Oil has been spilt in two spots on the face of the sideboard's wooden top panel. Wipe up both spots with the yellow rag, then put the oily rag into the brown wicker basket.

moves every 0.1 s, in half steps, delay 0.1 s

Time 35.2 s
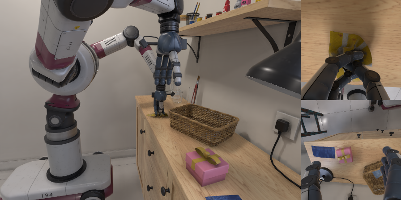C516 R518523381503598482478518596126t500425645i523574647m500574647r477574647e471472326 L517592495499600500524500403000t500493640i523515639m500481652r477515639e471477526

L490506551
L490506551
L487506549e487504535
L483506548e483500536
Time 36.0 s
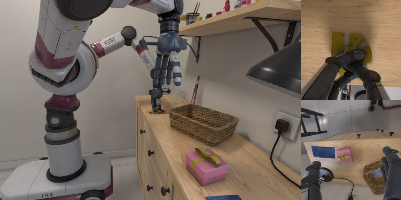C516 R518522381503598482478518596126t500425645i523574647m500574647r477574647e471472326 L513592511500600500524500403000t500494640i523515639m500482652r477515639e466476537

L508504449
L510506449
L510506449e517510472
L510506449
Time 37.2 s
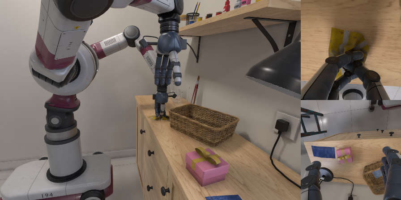C516 R518522381503598482478518596126t500425645i523574647m500574647r477574647e471472326 L519592483500600500524501403000t500493640i523515639m500481652r477515639e474478517

hold
L500492500498502498500
L500476500497502495500
L500456502496502493500
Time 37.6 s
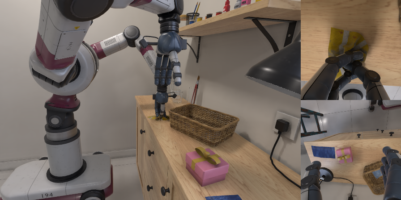C516 R518523381503598482478518596126t500425645i523574647m500574647r477574647e471472326 L519591483500600500524500403000t500493640i523515639m500481652r477515639e474478518

L500444502496502491500
L500432500496504489500e468454523
L500426500496504489500
L502422500496504489500
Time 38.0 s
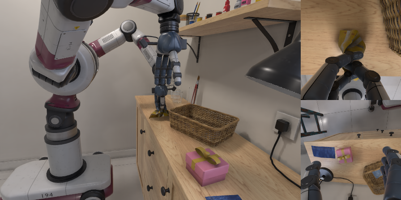C516 R518522381503598482478518596126t500425645i523574647m500574647r477574647e471472326 L519580483507600497521496402000t500493640i523515639m500481652r477515639e468469521

L504422497494504489500
L507424495494504489500e460464526
L511426494496504489500e466472523
L518428490496504489500
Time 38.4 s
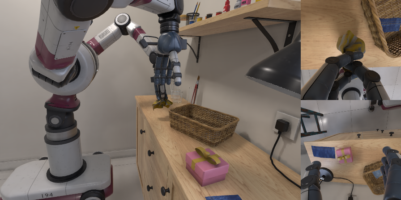C516 R518523381503598482478518596126t500425645i523574647m500574647r477574647e471472326 L520563482516598493518490402000t500494640i523515639m500481652r477515639e459460525

L524430485496504489500
L535436479493504487500
L544446473493502487500
L552460465495502487500
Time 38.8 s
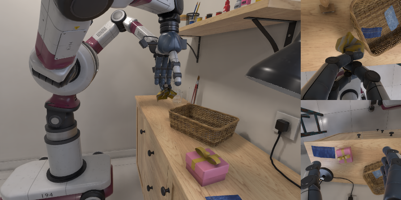C516 R518522381503598482478518596126t500425645i523574647m500574647r477574647e471472326 L526548479525596489514485402000t500493640i523515639m500481653r477515639e454455527

L559474460495504487500e524516479
L561484457495504487500
L561492457493504487500
L562496453493504487500
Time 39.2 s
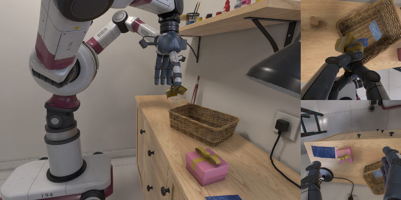C516 R518523381503598482478518596126t500425645i523574647m500574647r477574647e471472326 L538542471533593485510481402000t500494640i523515639m500481652r477515639e458458522

L562502451495504487500
L562506453495504487500
L560508453495504487500
L555508457495504487500e531536471
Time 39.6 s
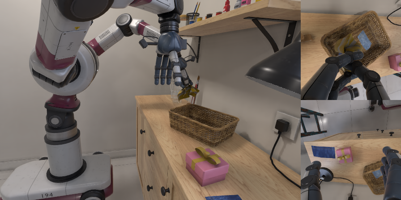C516 R518523381503598482478518596126t500425645i523574647m500574647r477574647e471472326 L551541461540589480505476403000t500493640i523515639m500481652r477515639e466464514

L548510462495502487500
L539510472496502491500
L528508478496502493500
L516504489
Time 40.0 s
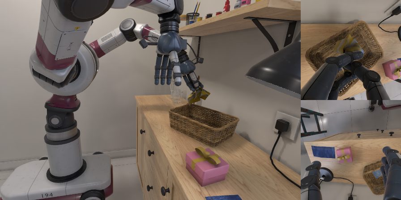C516 R518523381503598482478518596126t500425645i523574647m500574647r477574647e471472326 L562543453547585477501473404000t500493640i523515639m500481653r477515639e471471508

hold
hold
hold
L500500500
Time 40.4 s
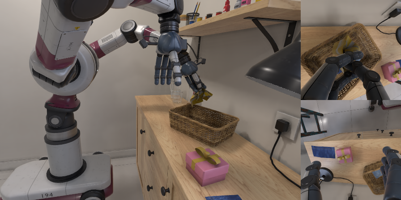C516 R518523381503598482478518596126t500425645i523574647m500574647r477574647e471472326 L564544451548584476500472404000t500494640i523515639m500481652r477515639e472472507

hold
hold
hold
hold
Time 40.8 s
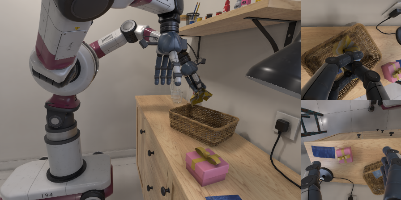C516 R518523381503598482478518596126t500425645i523574647m500574647r477574647e471472326 L564544451548584476500472404000t500493640i523515639m500481653r477515639e472472507

R504504507500492500500t500506500i500494500m500494500r500494500 L496500511
R509510516500486500500t500512500i500488500m500488500r500488500 L493502524502498500500
R516514527500480502500t500511500i500489500m500489500r500489500 L490502541
R519518535501472504500t500509499i500490499m500490499r500490499 L486500552504498501500
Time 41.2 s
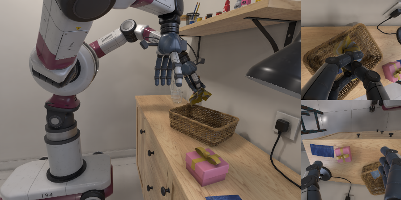C516 R520524384504598483472518594114t500433646i523565647m500565647r477565647e474471328 L563544454549584477501473404000t500493639i523515639m500481653r477515639e471470510

R521522545503466504500t500507499i500489499m500489499r500489499 L483500560506498501500
R523522546502464502500t500506500i500489500m500489500r500489500 L482500563506498501500e483484540
R524522548502464502500t500506500i500488500m500488500r500488500 L482502565507496503500
R524522550503462504500t500507500i500487500m500487500r500487500 L483502567505496503500
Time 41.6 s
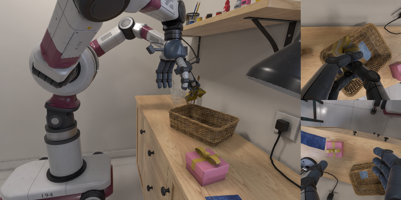C516 R525528393506599485449516584093t500441645i523552647m500552647r477552647e480471335 L559544467549585481502477403000t500494640i523515639m500481652r477515639e467466518

R524524550503462504500t500508500i500488500m500488500r500488500 L483502567504498501500
R524524550502462502500t500509500i500495500m500495500r500495500 L483500569506498501500
R524522550502462502500t500510499i500495500m500495500r500495500 L483496567506496501500e481490536
R522520549501462504500t500511499i500496500m500496500r500496500 L483496567506496501500
